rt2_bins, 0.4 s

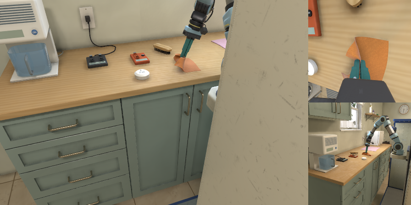R 144 -588 945, 34 -2 -94, -94 9 -34, 2. Camera 603 342 1375, -25 -78 -57, -95 32 -1

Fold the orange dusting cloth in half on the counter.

0 106 131 118 125 76 128 252
